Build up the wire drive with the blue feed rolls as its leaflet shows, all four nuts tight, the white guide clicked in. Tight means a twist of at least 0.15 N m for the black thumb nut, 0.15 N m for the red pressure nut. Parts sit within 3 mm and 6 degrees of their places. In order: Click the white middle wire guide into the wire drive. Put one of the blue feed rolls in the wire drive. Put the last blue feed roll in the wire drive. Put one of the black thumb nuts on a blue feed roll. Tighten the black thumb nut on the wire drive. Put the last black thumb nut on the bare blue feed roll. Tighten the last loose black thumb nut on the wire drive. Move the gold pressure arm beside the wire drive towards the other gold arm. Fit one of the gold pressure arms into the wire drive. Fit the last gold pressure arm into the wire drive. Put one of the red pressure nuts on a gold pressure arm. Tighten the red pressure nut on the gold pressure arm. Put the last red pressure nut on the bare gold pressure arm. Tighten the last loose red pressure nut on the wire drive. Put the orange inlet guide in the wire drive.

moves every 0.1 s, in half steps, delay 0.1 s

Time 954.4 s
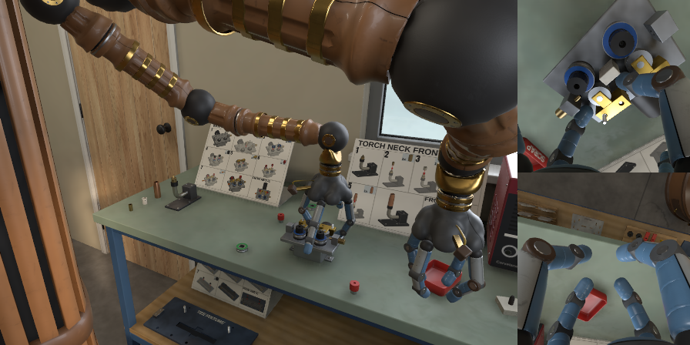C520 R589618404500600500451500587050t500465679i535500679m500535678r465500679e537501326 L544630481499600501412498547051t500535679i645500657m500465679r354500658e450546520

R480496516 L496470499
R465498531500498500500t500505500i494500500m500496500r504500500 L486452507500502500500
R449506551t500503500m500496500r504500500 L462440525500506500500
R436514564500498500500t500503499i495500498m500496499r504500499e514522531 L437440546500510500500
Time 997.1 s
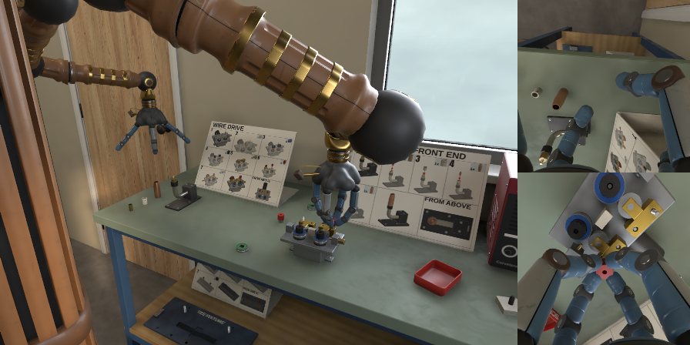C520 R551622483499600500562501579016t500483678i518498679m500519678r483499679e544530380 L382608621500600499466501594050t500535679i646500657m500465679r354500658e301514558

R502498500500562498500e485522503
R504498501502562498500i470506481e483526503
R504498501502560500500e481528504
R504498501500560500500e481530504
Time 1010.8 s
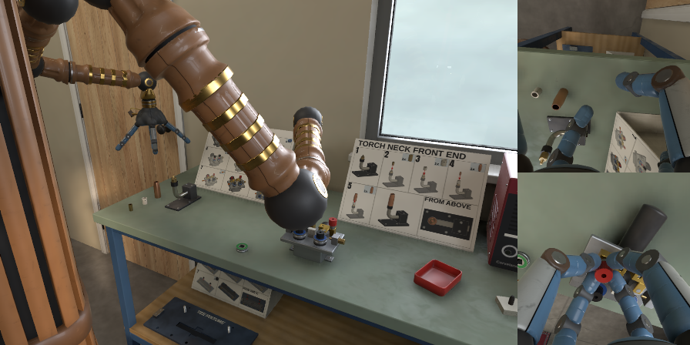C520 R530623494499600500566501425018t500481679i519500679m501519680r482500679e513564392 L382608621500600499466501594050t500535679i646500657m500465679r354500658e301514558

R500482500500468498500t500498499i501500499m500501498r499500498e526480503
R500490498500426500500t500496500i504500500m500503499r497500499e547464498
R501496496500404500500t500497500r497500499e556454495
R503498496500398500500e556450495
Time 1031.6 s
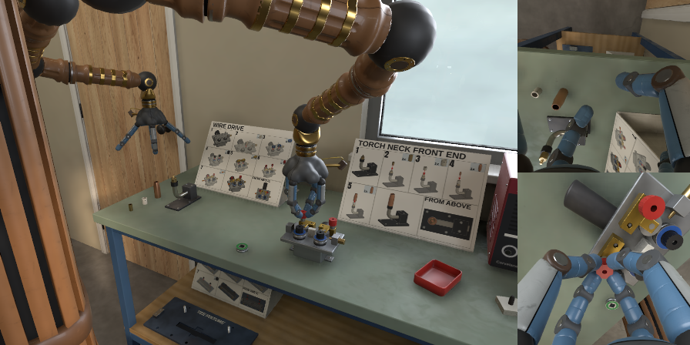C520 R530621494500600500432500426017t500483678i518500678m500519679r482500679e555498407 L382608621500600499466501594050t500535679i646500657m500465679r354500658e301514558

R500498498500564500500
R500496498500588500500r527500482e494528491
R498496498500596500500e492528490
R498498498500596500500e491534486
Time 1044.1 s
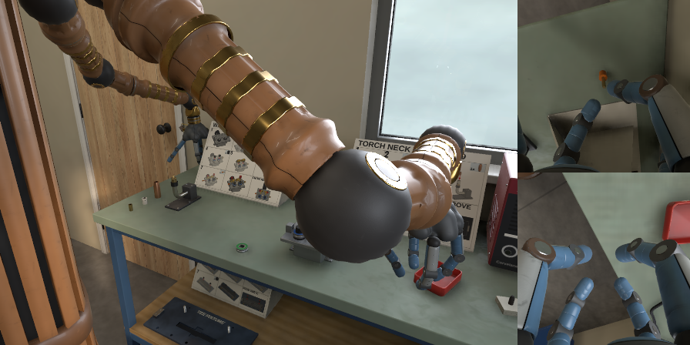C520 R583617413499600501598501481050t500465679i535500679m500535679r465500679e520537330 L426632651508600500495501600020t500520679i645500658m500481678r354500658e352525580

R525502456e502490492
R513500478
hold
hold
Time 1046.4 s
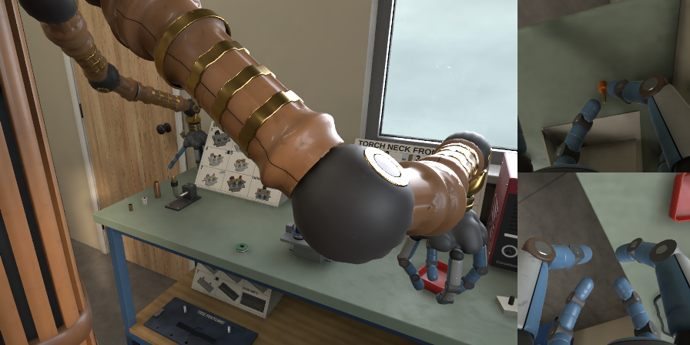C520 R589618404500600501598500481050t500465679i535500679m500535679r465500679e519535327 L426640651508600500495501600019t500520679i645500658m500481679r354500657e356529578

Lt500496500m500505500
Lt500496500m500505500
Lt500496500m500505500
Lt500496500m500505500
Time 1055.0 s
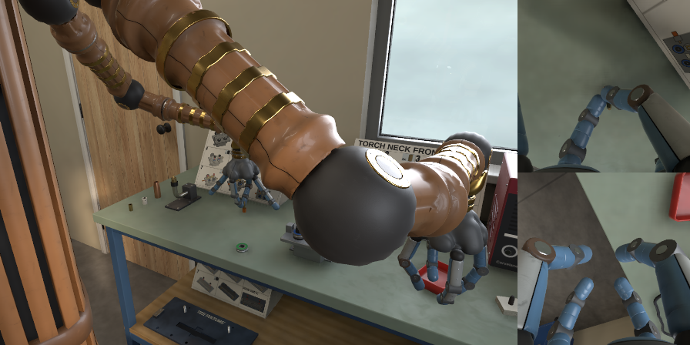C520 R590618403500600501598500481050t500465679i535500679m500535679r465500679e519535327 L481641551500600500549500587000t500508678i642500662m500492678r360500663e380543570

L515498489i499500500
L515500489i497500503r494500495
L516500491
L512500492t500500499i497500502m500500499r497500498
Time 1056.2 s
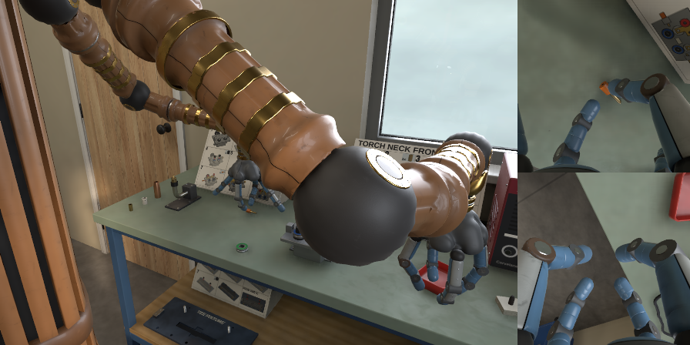C520 R590618403500600501598500481050t500465679i535500679m500535679r465500679e519535327 L485641548500600500549500587023t500522679i645500659m500479679r358500661e386544569

L498500502500504500500r496500496
L499502504500508500500
L499508504500508500500
L499514504
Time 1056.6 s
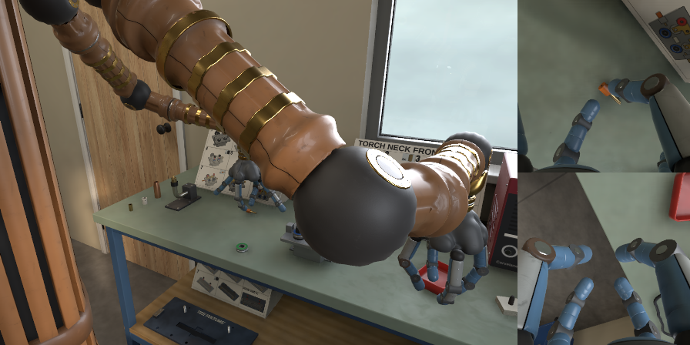C520 R590618403500600501598500481050t500465679i535500679m500535679r465500679e519535327 L486641549500600500552500585023t500522679i645500659m500479679r355500658e386543569

L500518502500502500500
L498518500
L496514499
hold
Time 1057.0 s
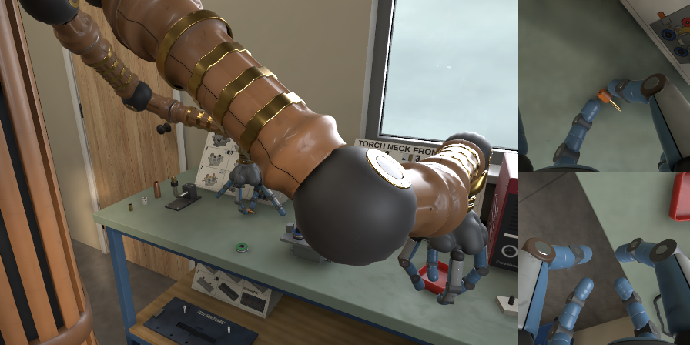C520 R590618403500600501598500481050t500465679i535500679m500535679r465500679e519535327 L486645549499600500554501584023t500522679i645500659m500479679r354500657e388544568

Lm500499500
Lt500497500m500503500
L498502500t500495500m500505500
hold
Lt500495500m500505500
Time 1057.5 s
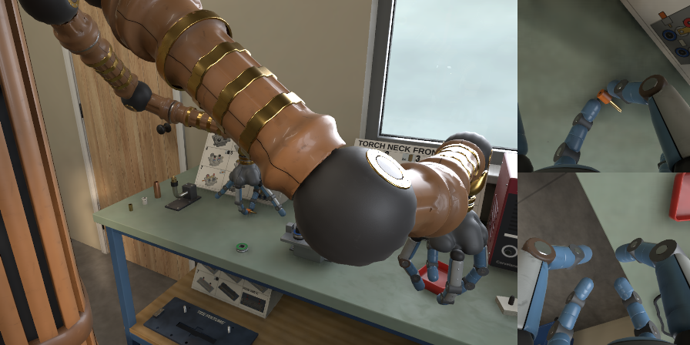C520 R590618403500600501598500481050t500465679i535500679m500535679r465500679e519535327 L486646549500600500554501584018t500519679i645500659m500481679r354500657e388544568

L496502501t500495500m500505500
Lt500495500m500505500
Lt500499499i501500499m500502499
L496502501t500499498i499500501m500503497r504500503
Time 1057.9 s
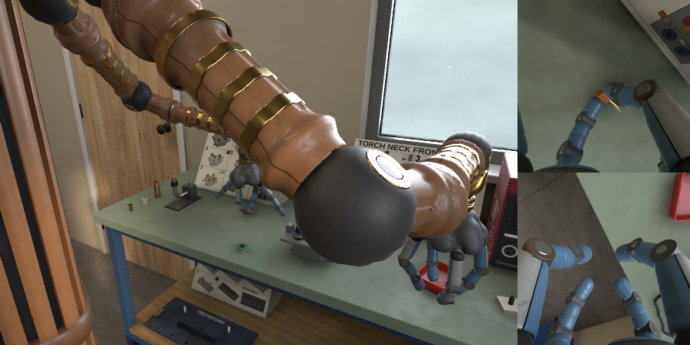C520 R590618403500600501598500481050t500465679i535500679m500535679r465500679e519535327 L486645549500600500554501584009t500514680i645500659m500485680r354500657e387544568

L498488502i498500502r506500505
L499468496i497500502m500503498
L503450468499504496500t500498499m500502499r504500503
L507444438497508493500i499500501r504500503
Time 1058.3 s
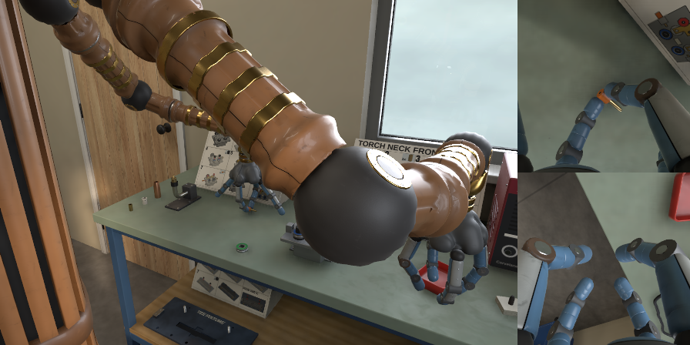C520 R590618404500600501598500481050t500465679i535500679m500535679r465500679e519535327 L486642549500600500553501585010t500515679i642500661m500486678r359500661e387543569

L511444418497510493500i496500503r503500503
L514448405495512493500
L515454399494512491500i498500502
L518460402494508491500i499500501
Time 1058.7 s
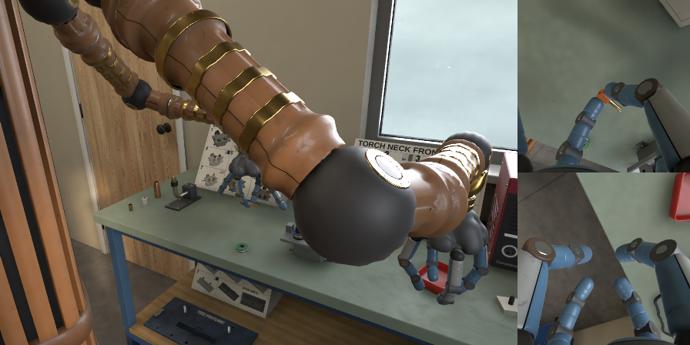C520 R590618403500600501598500481050t500465679i535500679m500535679r465500679e519535327 L488632534504600498558499581010t500515679i639500663m500486678r362500664e388543569

L525472401495498493500
L535486401495486497500i501500499
L542506409494480499500i501500499m501502499
L539522420496478499500
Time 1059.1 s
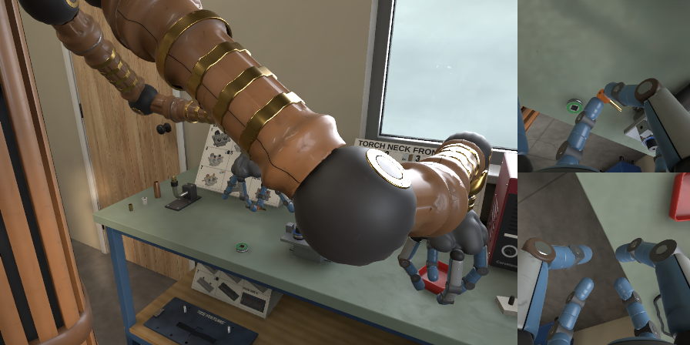C520 R590618403500600501598500481050t500465679i535500679m500535679r465500679e519535327 L496624510510599494558499581010t500515679i638500665m500486678r363500665e396548563

L525526450498484500500i498500501
L513522476498492498500
L513514488
L516508491
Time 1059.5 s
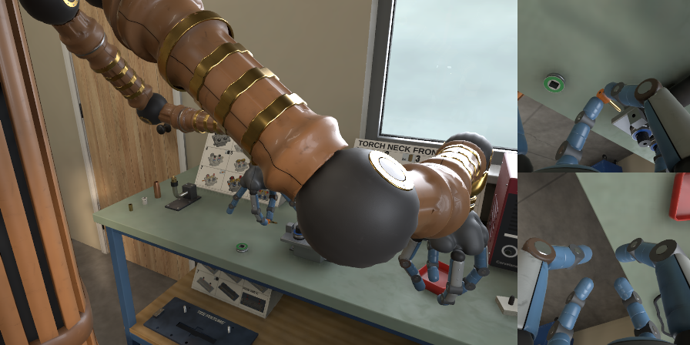C520 R590618403500600501598501481050t500465679i535500679m500535679r465500679e519535327 L503629497511599493548501588010t500515678i637500665m501486678r363500665e404554554

L516502493
L511500494
L508498493
L505498495
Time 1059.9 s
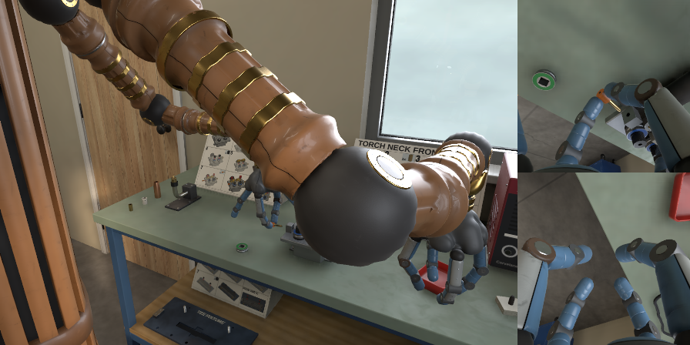C520 R590618403500600501598500481050t500465679i535500679m500535679r465500679e519535327 L506631496511599493548501588010t500515678i636500665m501486678r363500665e408554552

L500498498
hold
hold
hold
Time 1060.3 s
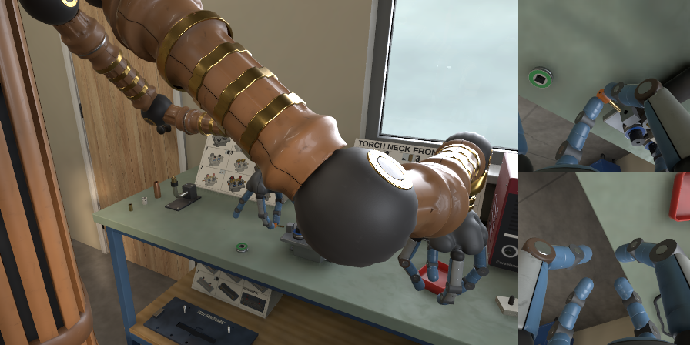C520 R590618403500600501598500481050t500465679i535500679m500535679r465500679e519535327 L507630495511599493548501588010t500515678i636500665m501486678r363500665e409554552

L502500500
L506500501m499502499
L504498499
L502498498
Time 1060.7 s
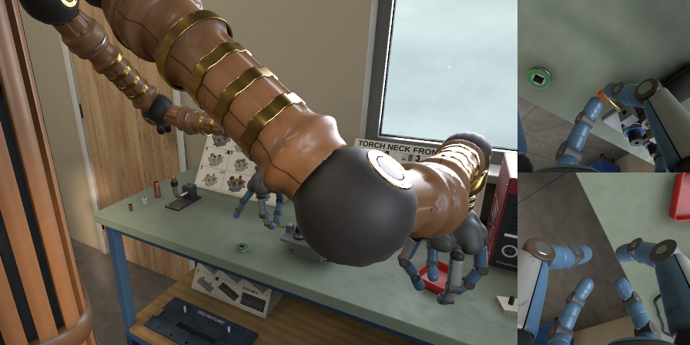C520 R590618403500600501598500481050t500465679i535500679m500535679r465500679e519535327 L508631495511599493548501588010t500515678i636500665m500486678r363500665e410554552

L500498498
hold
hold
L498498502
hold
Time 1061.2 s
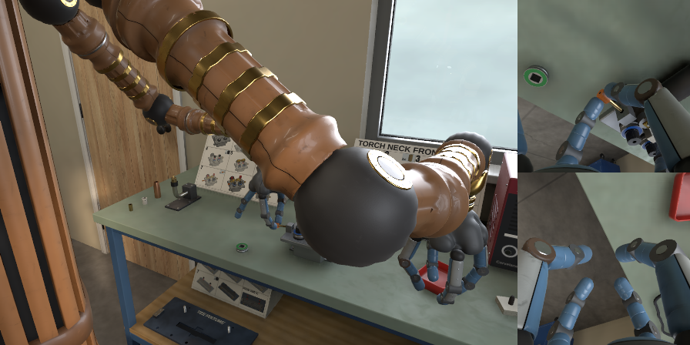C520 R590618403500600501598500481050t500465679i535500679m500535679r465500679e519535327 L509631494511599493548501588010t500515678i636500665m500486678r363500665e410554551

hold
L498498500
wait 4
L498498500
hold
L500498500
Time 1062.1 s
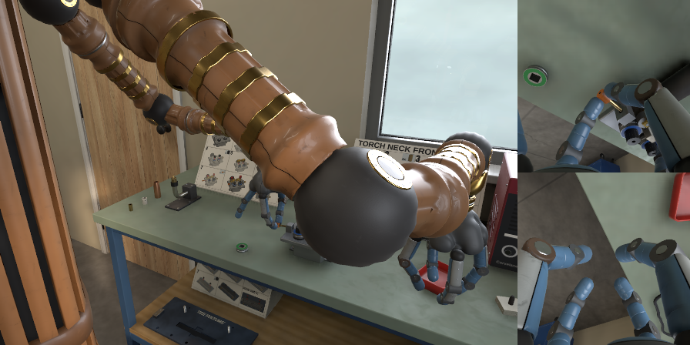C520 R590618403500600501598500481050t500465679i535500679m500535679r465500679e519535327 L509630494511599493548501588010t500515678i636500665m500486678r363500665e411553551

hold
hold
hold
L493500503
L489500504
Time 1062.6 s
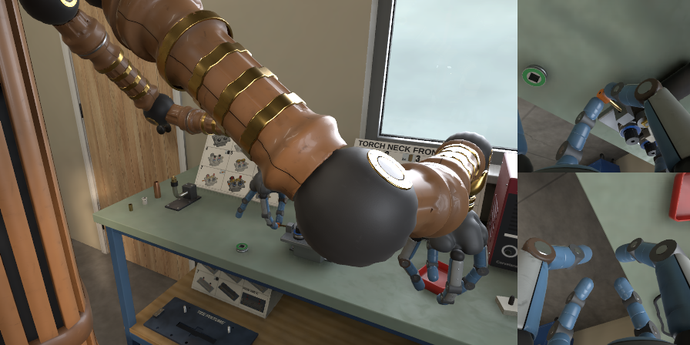C520 R590618403500600501598500481050t500465679i535500679m500535679r465500679e519535327 L510630495511599493548501588010t500515678i636500665m500486678r363500665e411553551

L487498503
L487498501
hold
L498498500
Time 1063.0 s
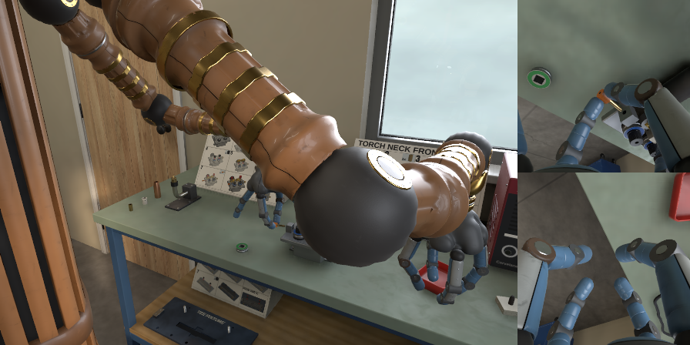C520 R590618403500600501598500481050t500465679i535500679m500535679r465500679e519535327 L508630495511599493548501588010t500515678i636500665m500486678r363500665e409554552

L502498498
hold
L500498500
hold
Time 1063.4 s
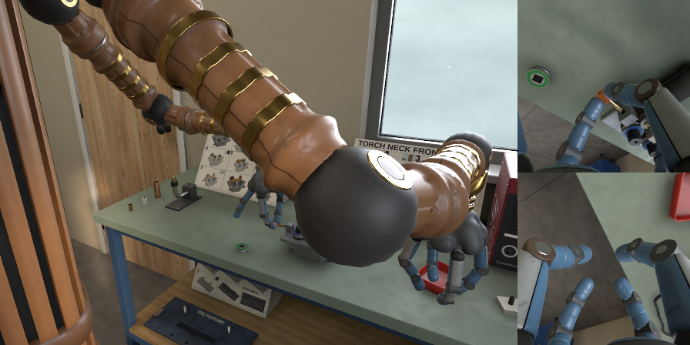C520 R590618403500600501598500481050t500465679i535500679m500535679r465500679e519535327 L508630495511599493548501588010t500515678i636500665m500486678r363500665e410554552

hold
hold
Lm501502499
L500500500
hold
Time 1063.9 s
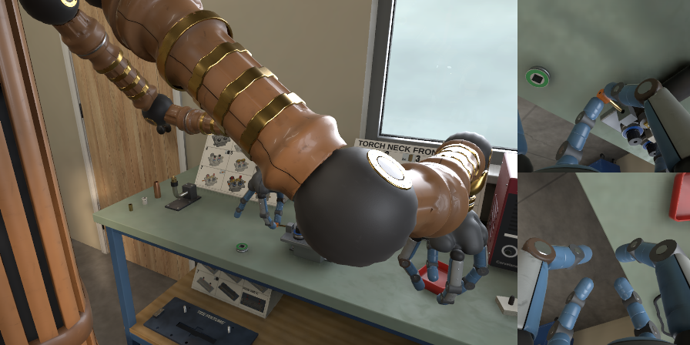C520 R590618403500600501598500481050t500465679i535500679m500535679r465500679e519535327 L508630495511599493548501588010t500515678i636500665m500486678r363500665e410554552

L500498500
hold
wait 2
L498498498
hold
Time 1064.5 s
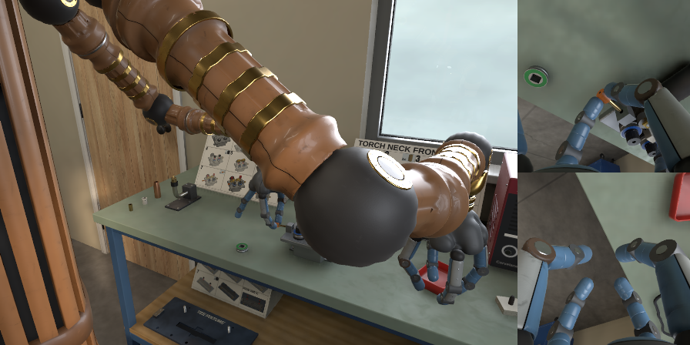C520 R590618403500600501598500481050t500465679i535500679m500535679r465500679e519535327 L509630495511599493548501588010t500515678i636500665m500486678r363500665e410553551

L498500498
hold
L498498500
hold
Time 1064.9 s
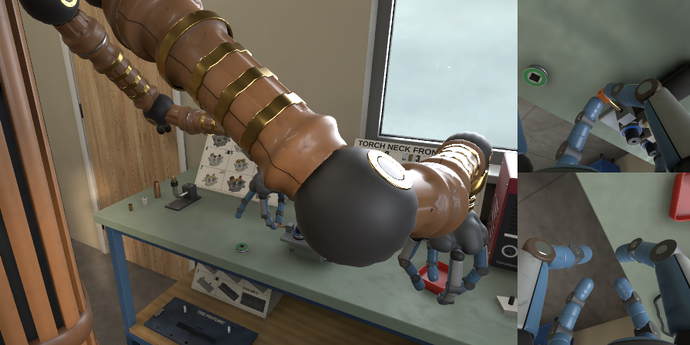C520 R590618403500600501598500481050t500465679i535500679m500535679r465500679e519535327 L509630494511599493548501588010t500515678i636500665m501486678r363500665e411554551

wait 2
L496498501
L491498502
L489498506
L491498504
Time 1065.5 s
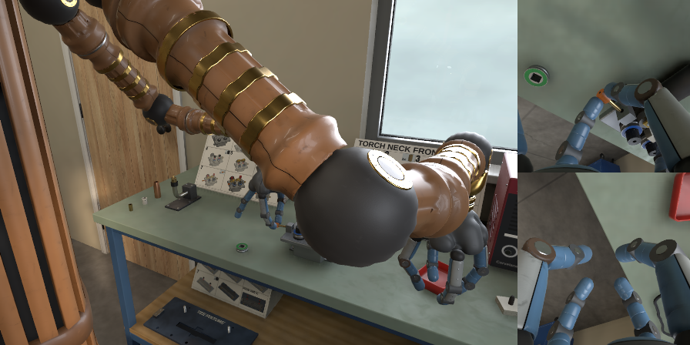C520 R590618403500600501598500481050t500465679i535500679m500535679r465500679e519535327 L509630494511599493548501588010t500515678i636500665m501486678r363500665e410554551

hold
L500498500
L502498498
hold
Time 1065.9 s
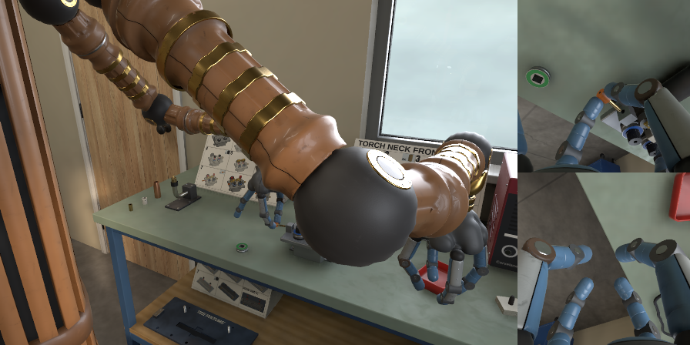C520 R590618403500600501598500481050t500465679i535500679m500535679r465500679e519535327 L509630495511599493548501588010t500515678i636500665m501486678r363500665e410554552

hold
hold
L498498502
L500498500
L500498500
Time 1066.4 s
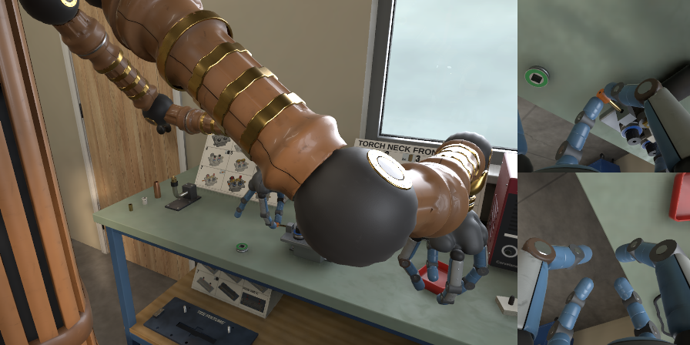C520 R590618403500600501598500481050t500465679i535500679m500535679r465500679e519535327 L509630495511599493548501588010t500515678i636500665m501486678r363500665e410553552

hold
Lt500497499m499502500
hold
hold
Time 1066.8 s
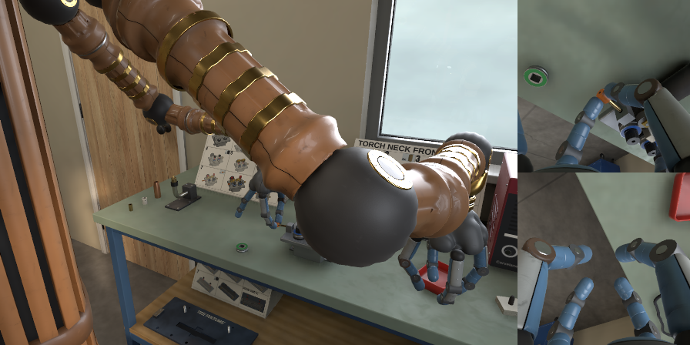C520 R590618403500600501598500481050t500465679i535500679m500535679r465500679e519535327 L509630495511599493548501588010t500514678i636500665m500485679r363500665e410553551

hold
Lm500504498
hold
hold
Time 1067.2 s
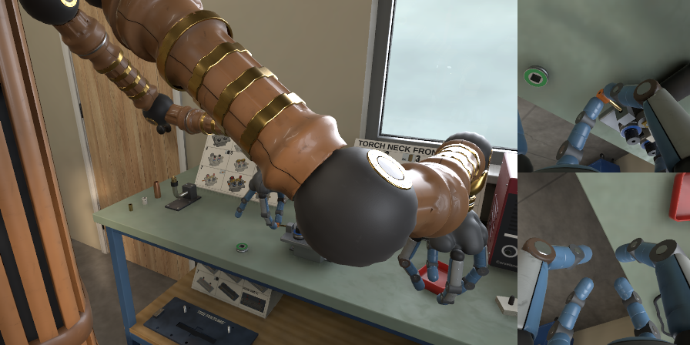C520 R590618403500600501598500481050t500465679i535500679m500535679r465500679e519535327 L509630495511599493548501588010t500514678i636500665m500485680r363500665e410553551

L496498499
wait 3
L498498500
L498496500
hold
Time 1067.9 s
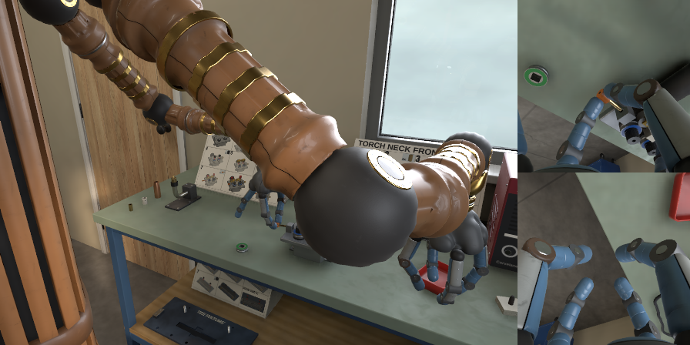C520 R590618403500600501598500481050t500465679i535500679m500535679r465500679e519535327 L509630495511599493548501588009t500514679i636500665m500485679r363500665e410553551

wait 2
L498500500
L500502500
L500502500
L498500500
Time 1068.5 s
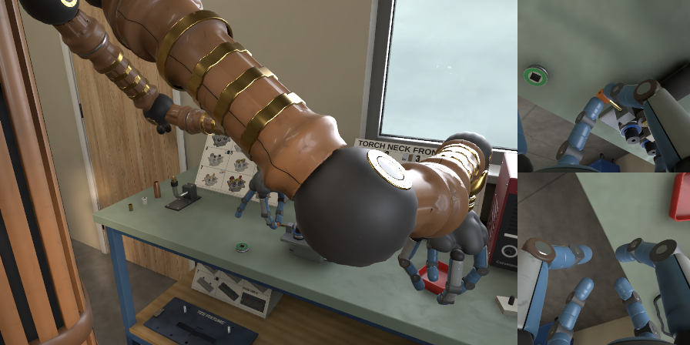C520 R590618403500600501598500481050t500465679i535500679m500535679r465500679e519535327 L509630495511599493548501588009t500514679i636500665m500485679r363500665e411553551

hold
hold
L493498503
L491498506
L489498506t500499499m501504497
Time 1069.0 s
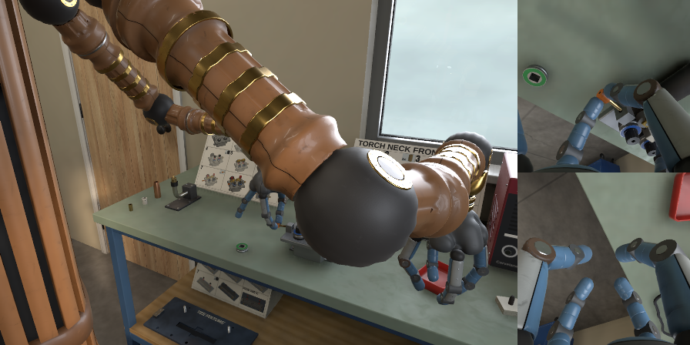C520 R590618403500600501598500481050t500465679i535500679m500535679r465500679e519535327 L509630495511599493548501588009t500514679i636500665m500485679r363500665e411553551

L489496504
hold
L500498502
L502498500
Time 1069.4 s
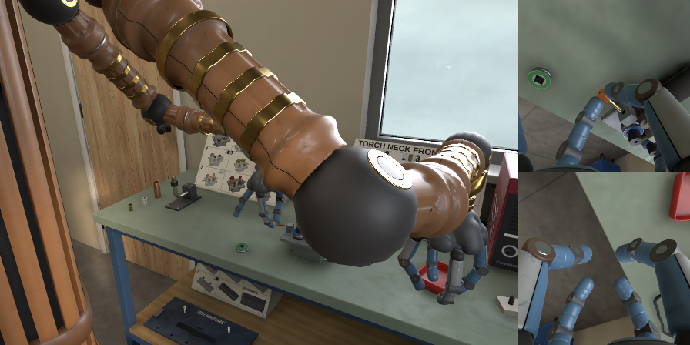C520 R590618403500600501598500481050t500465679i535500679m500535679r465500679e519535327 L508630495511599493548500588009t500515679i636500665m500486678r363500665e409554552

L500498498m500502499
L498500500
hold
hold
